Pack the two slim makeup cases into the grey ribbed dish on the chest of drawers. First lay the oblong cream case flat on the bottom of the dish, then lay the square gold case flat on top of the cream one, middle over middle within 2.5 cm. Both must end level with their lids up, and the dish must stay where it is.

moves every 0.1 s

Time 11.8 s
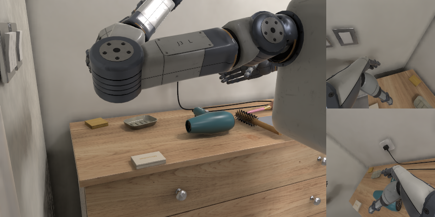C517 R563541492422531446446511584096t515488623i521606624m504606625r487607622l472604602e645561450 L468521432482580557593495536096t515512623i521394624m504394625r487393622l472396602e482515358

hold
Lm500502500
Li498500500m500519499r500511501l500502501
Li496500500m500544485r500542494l502524507
Li495500500m502556462r502564467l506554496
Li496500500m502543456r503553448l507562468
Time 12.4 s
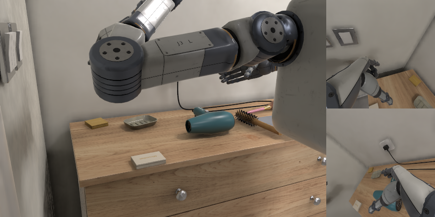C517 R563541492422531446446511584096t515488623i521606624m504606625r487607622l472604602e645561450 L468521432482580557593495536076t515512623i517395624m505446601r488448605l476435606e482515358

Lm502519467r502525453l504540454
Lr501504475
Lm500501493l500500485
Lm500500496r500500498l501500497
R500502500 L500502500r500500498l501500496
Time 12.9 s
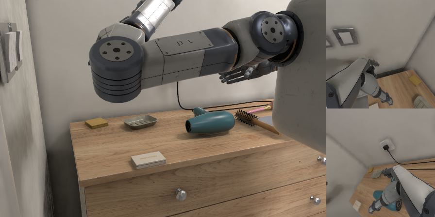C517 R563541492422531446446511584096t515488623i521606624m504606625r487607622l472604602e645561450 L468521432482580557593495536072t515512623i515395624m506456575r490460568l478461563e482515358

R500509500e500509500 L500509500l501500498e500509500
R500517500e500518500 L500517500e500518500
R500524500e500523499 L500524500l500500499e500523500
R500526500e501523498 L500527500e501525498
R500525500e501522498 L500525500e501524499
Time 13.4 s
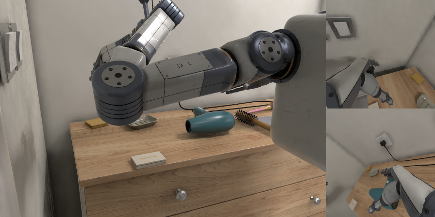C517 R563552492422531446446511584096t515488623i521606624m504606625r487607622l472604602e645570449 L468532432482580557593495536072t515512623i515395624m506456575r490460566l479461560e482524357

R500522500e500521499 L500521500e500521500
R500520500e500521500 L500520500e500520500
R500520500e500521501 L500520500e500520500
R500516500e500520503 L500516500e499518502
R500508500e499513503 L500508500e498511502
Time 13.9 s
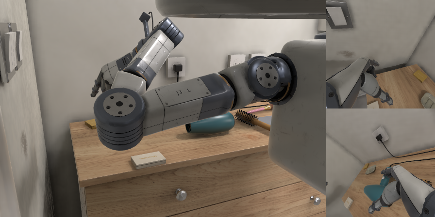C517 R563562492422531446446511584096t515488623i521606624m504606625r487607622l472604602e645581449 L468542432482580557593495536072t515512623i515395624m506456575r490460566l478461560e482535357

hold
hold
hold
hold
L492503507499507497500t500498501i500504501
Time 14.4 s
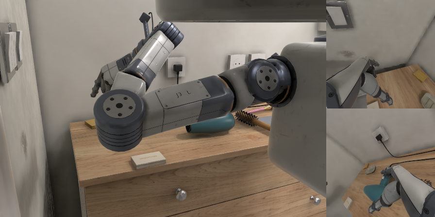C517 R563562492422531446446511584096t515488623i521606624m504606625r487607622l472604602e645582450 L468542433483580558594495535072t515512623i515395624m506456575r490460566l478461560e482536358

L485506513498514495500t500488501i500510501
L485507512498517495500i500509501
L490507509499517496500t500494501i500506501
L497507504499517497500
L503509500498518498500t500501499
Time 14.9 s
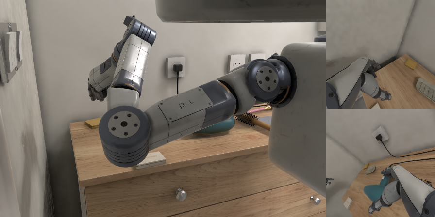C517 R563562492422531446446511584096t515488623i521606624m504606625r487607622l472604602e645582450 L464546437508583556599488505057t515503625i515405626m506456575r490460566l478461560e484542356

L506510498499518500500i500504500m500500499
L508510497499518500500t500492502i500510501m500500497r500499498l500500498
L510511496499518501500t500497500i500502500m500500499r500499500l501500500
L510512496500518501500t500490501i500507501m500500498r500499498l501499498e511515493
L511513496500518501500t500504499i500497499m500500501r500500501l500500501
